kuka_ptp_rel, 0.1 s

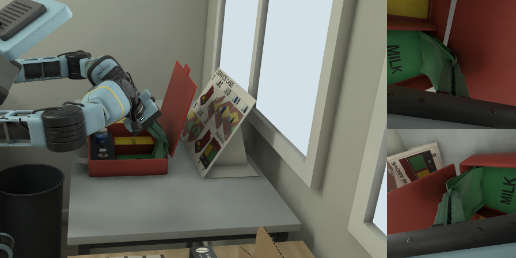R joints 130 28 -93 96 -119 66 161, 662 -74 960, 66 17 -74, -75 -1 -67, 3. L joints 126 17 -87 90 56 -74 -16, 660 11 961, 66 -14 -74, 75 2 67, 3. Torso joints 334. Base. Camera 440 -1477 1533, 21 91 -36, 98 -20 7

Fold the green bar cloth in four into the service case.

R: PTP_REL {A1 0.44, A2 0.37, A3 -0.56, A4 1.03, A5 -0.04, A6 -0.03, A7 0.82}
R: GRIP(0.7)
L: PTP_REL {A1 -0.02, A2 0.23, A3 -0.03, A4 1.04, A5 -0.23, A6 -0.42, A7 0.71}
L: GRIP(0.8)
